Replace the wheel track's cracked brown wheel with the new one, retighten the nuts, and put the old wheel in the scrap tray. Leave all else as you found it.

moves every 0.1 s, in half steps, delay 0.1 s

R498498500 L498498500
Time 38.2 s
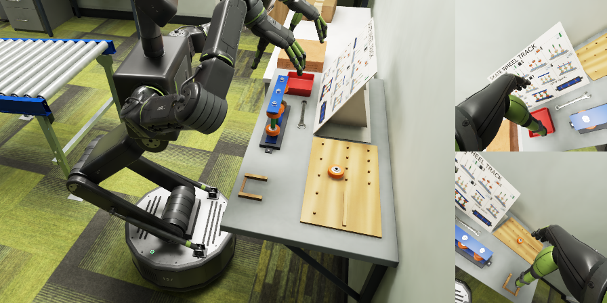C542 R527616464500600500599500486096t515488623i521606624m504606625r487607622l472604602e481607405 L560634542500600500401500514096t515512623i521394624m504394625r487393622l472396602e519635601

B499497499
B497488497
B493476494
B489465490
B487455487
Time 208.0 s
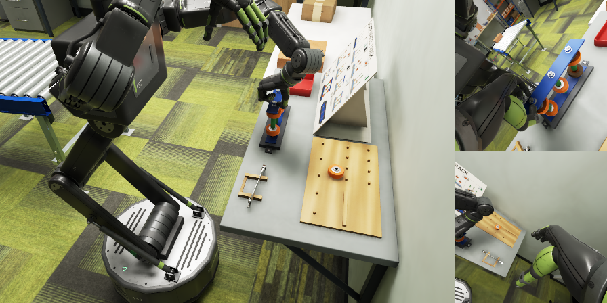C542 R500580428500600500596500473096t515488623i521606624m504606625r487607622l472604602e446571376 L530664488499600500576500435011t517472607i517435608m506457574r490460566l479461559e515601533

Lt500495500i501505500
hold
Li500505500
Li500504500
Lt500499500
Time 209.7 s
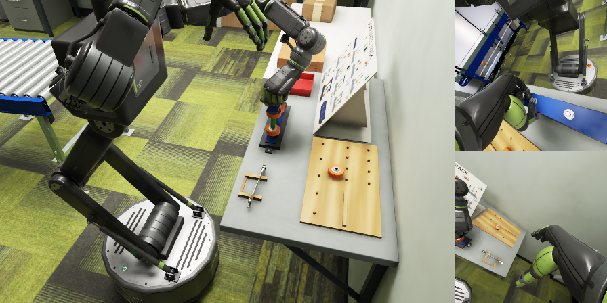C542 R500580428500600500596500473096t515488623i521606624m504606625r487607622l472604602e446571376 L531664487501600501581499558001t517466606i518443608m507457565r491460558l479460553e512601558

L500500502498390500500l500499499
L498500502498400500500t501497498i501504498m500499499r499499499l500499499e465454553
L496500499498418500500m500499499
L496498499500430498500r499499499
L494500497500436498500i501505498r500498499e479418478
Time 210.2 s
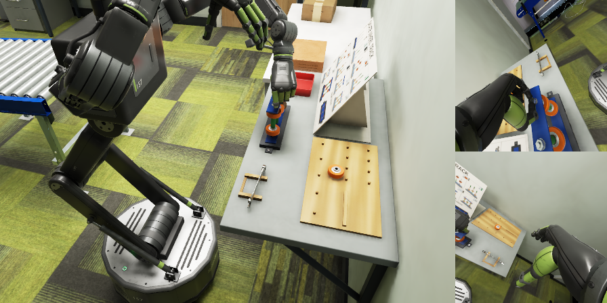C542 R500580429500600500596500473096t515488623i521606624m504606625r487607622l472604602e446571376 L532664488500600500500500600002t518466606i519443608m507455563r490459557l478459551e503591575

L494500497500444498500t501496498
L494500497500456500500e485424453
L494500497500462500500e491456468
L494500497502464500500e498486489
L494500497502464500500t501497499i500504498e505514505
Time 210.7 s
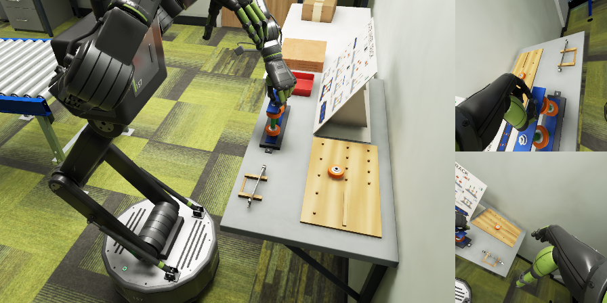C542 R500580428500600500596500473096t515488623i521606624m504606625r487607622l472604602e446571376 L532664489500600500453500588002t517466606i519443608m507455562r490457556l478458551e498572568

L494500497500464498500m500500501e512532516
L494500497500456498500i500503498r500500501l500500501e517550519
L496500497502432498500t501498499m500500502r500501501e527566508
L496500499502410498500r500501501
L496500497500396498500m500501501r500501501
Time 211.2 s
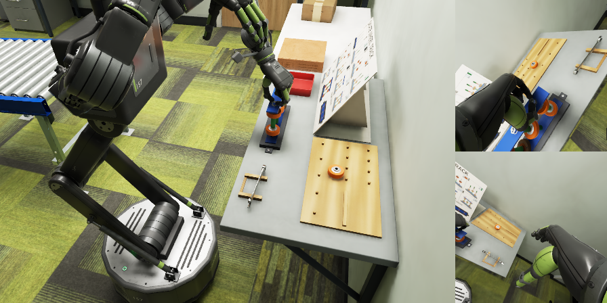C542 R500580429500600500596500473096t515488623i521606624m504606625r487607622l472604602e446571376 L532663489499600500420499560003t517466606i518443608m507455564r490457557l478458552e502582572

L494498497500388498500t501497498i501504498
L494498497500384498500t502496498m500500499r500499500e531494385
L494500497502384498500i501505498r499499499
L496500497502382498500l500500499e519508394
L496500497502384500500m500500499e510508402
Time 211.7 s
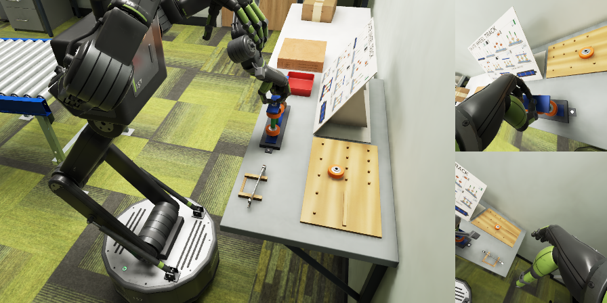C542 R500580428500600500596500473096t515488623i521606624m504606625r487607622l472604602e446571376 L531663490500600499408500461002t517466606i519442608m507455564r490457557l478458552e509583550

L497500495502384500500r500500499
L496500497502388500500t501497499i501504498e505518434
L496500497502428500500t500499500i500502499
L498500498502472500500t500501500i500499500m500500501r500500501
Lt500504500i500498499
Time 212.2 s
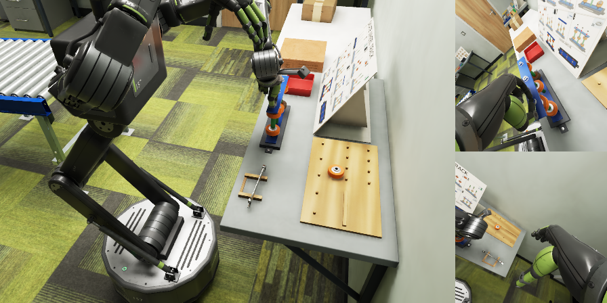C542 R500580428500600500596500473096t515488623i521606624m504606625r487607622l472604602e446571376 L530663489500600500479500402002t517466606i518442608m507455563r490457556l478458551e511586532

Lt500506501i500496500
Lt500505501i499493500m500501504r500502503l500500503
Lt500502501i499495500m500500506r500502504l501501503
Lm500500506r500503504l501502506
L498498502500506500500m500500506r500501506l501501503
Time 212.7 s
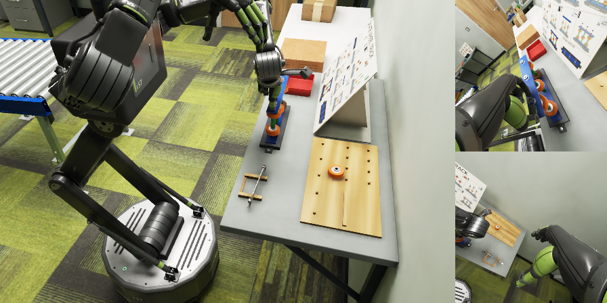C542 R500580428500600500596500473096t515488623i521606624m504606625r487607622l472604602e446571376 L530663489500600501481501402011t517472607i518435608m507456567r490459559l478459553e511586531

L499498504500544500500e495484515
L501498504498588500500m500501503l500500502
L501498504500612500500i500501500e491472557
L502498502500616500500r500500501
L502498502500616500500l501500501e486484585
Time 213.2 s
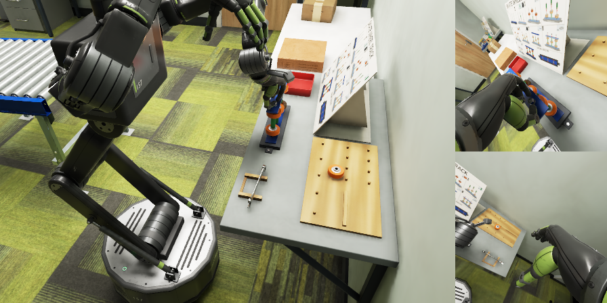C542 R500580428500600500596500473096t515488623i521606624m504606625r487607622l472604602e446571376 L531664489500600500432500426011t517471607i517434608m507457574r490460565l478460558e510582538

L500498502500616500500
L500498500500616500500e479502606
L502498500498614500500l500501501
L502498498498604500500e471510589
L500498500500590500500
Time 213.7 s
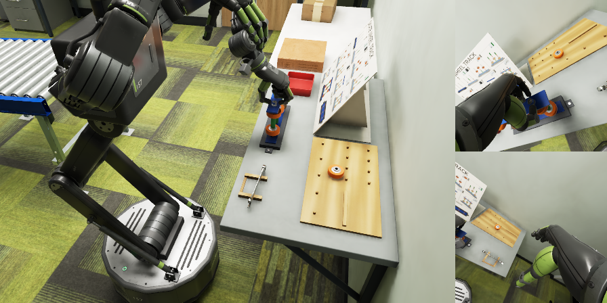C542 R500580428500600500596500473096t515488623i521606624m504606625r487607622l472604602e446571376 L531664489500600501403500526010t517471607i517435608m507457574r490460566l479461559e505581564

L500498498500580502500e480496537
L500498498498568502500e484480514
L502496498498556500500
L502496498498548500500e498508510
L500496498500548500500e506546527
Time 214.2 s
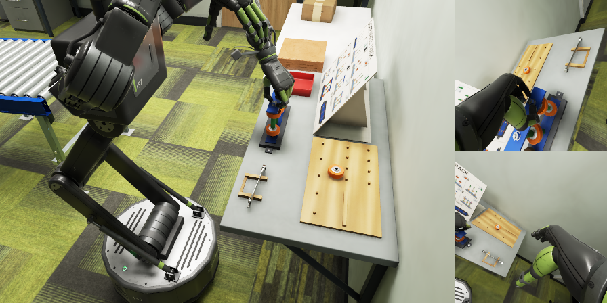C542 R500580428500600500596500473096t515488623i521606624m504606625r487607622l472604602e446571376 L531664488500600501443499582010t517471607i517435608m507457574r490460566l478461559e500578572

L500498500500552500500e510574536
L498498500500558500500e513588531
L498498500500562500500e515592517
L496500499500564500500e516584503
L496500499500578500500e524580478
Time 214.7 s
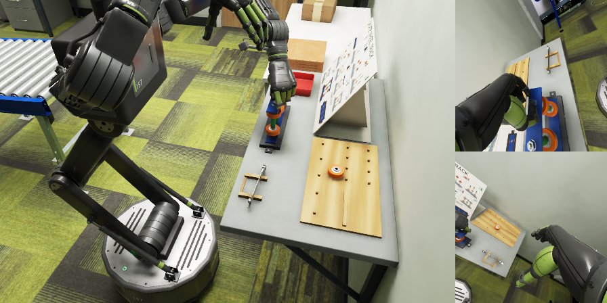C542 R500580428500600500596500473096t515488623i521606624m504606625r487607622l472604602e446571376 L532663488500600501490499600010t517471607i517435608m507457574r490460566l478461559e503597579

L496498497500598500500
L496498497500610500500
L494498497500616500500
L494498497500618500500e538508395
L494498497500618500500e526488391
